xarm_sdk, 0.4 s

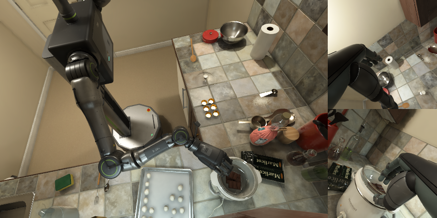R 613 -714 201, 38 -36 -85, 62 -58 52, 37, tips 18 26 148, 25 80 149, 5 80 149, -15 85 145, -33 84 130. L 710 -24 803, 0 0 -100, -100 0 0, 114, tips 18 13 147, 25 -124 148, 5 -124 149, -15 -125 145, -33 -123 122. Camera 421 -823 992, -3 50 -86, 98 -16 -13
right.set_servo_cartesian([612.7, -713.9, 201.2, 148.8, 0.2, 46.7])
right.set_gripper_position(274)
right.move_thumb(18.1, 25.7, 147.7)
right.move_index(24.9, 80.2, 149.2)
right.move_middle(4.7, 80.4, 149.4)
right.move_ring(-15.0, 85.2, 144.9)
right.move_little(-32.5, 83.8, 130.4)
left.set_servo_cartesian([710.0, -23.5, 803.1, 179.9, 0.1, -90.0])
left.set_gripper_position(850)
left.move_thumb(17.9, 12.6, 147.0)
left.move_index(25.1, -124.1, 148.4)
left.move_middle(4.8, -124.5, 149.1)
left.move_ring(-14.9, -125.1, 144.7)
left.move_little(-33.4, -123.0, 122.4)

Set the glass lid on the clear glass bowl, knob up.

right.set_servo_cartesian([626.2, -644.3, 222.2, 148.7, 4.3, 57.0])
right.set_gripper_position(423)
right.move_thumb(18.0, 18.6, 147.9)
right.move_index(24.9, 92.9, 149.2)
right.move_middle(4.7, 93.1, 149.4)
right.move_ring(-15.0, 95.6, 144.9)
right.move_little(-32.6, 95.4, 129.4)
left.set_servo_cartesian([709.7, -23.2, 803.4, 179.9, 0.1, -90.0])
